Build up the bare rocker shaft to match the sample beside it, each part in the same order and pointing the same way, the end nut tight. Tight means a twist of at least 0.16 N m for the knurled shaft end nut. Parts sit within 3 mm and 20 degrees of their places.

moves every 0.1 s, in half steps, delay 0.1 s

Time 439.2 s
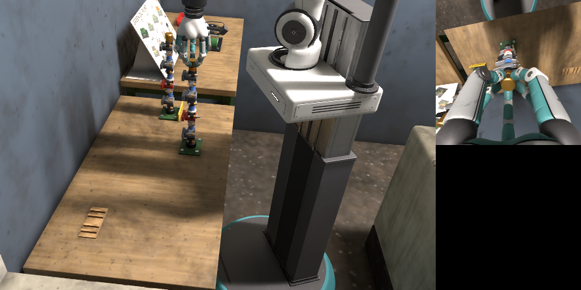C536 R485648557500600500404500473024t500480647i519495647m512516646r488516646l481494646e554515530

R502498499500604500500
R502498499498604501500
R502498499498604501500
R502498499500604500500
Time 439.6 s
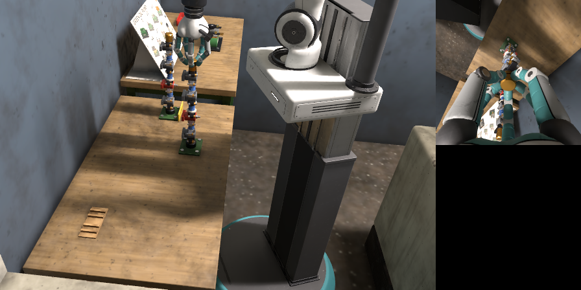C536 R485648557500600500413500549024t500480647i519495646m512516646r488516646l481494646e554515530

R502498499500604500500
R502498499500604500500
R502498499500604500500
R502498499500602500500
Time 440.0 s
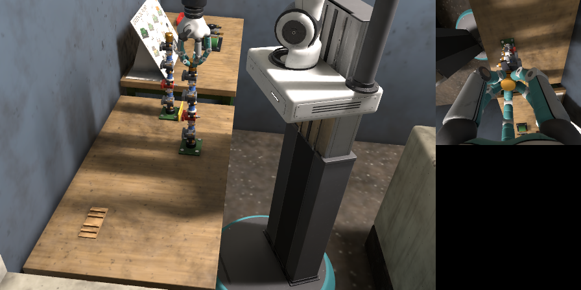C536 R485648557500600500473500596024t500480647i519495647m512516646r488516646l481495646e554515530

R502498499500602500500
R502498499500604500500
R502498499500604500500
R502498499500604500500
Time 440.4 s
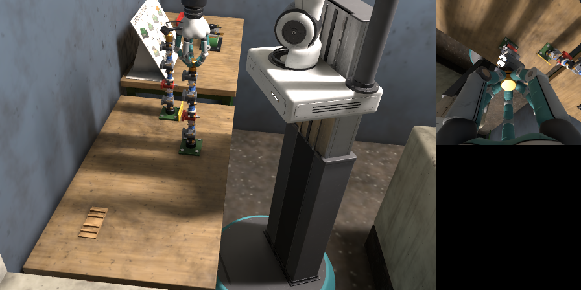C536 R485648557500600500548500588024t500480647i519495647m512516646r488516646l481495646e554515530

R502498499500604500500
R502498499500604500500m488485490r511486491l518503490
R502498499500604500500
R502498499500604500500
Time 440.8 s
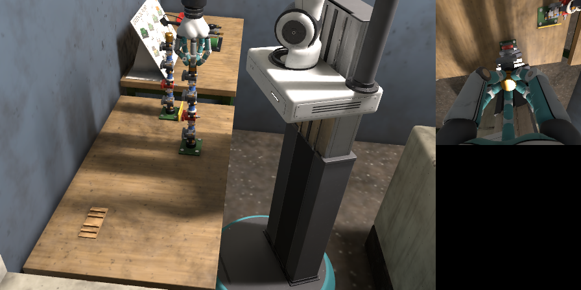C536 R485648557500600500596500528023t500480647i519495647m512516646r489516646l482494646e554515530

R502498499500576500500
R502498499500534500500
hold
hold
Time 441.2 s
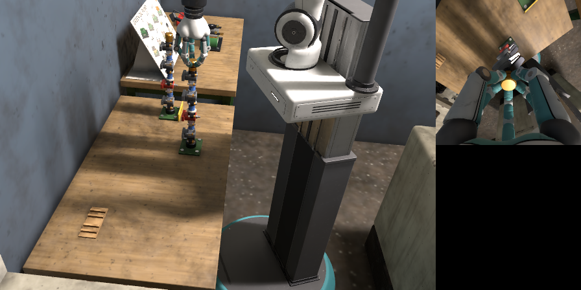C536 R485648557500600500599500484023t500480647i519495647m512516646r489516646l482494646e554515530

R500498500500496500500t500510495i486503493m491489493r508490494l513503493
R500498500500492500500t500503498i496501498m497497498r502497498l504501498
R502498499500486500500t500499500i501500500m501500500r500501500l499500500
R500498500500474500500m501500500
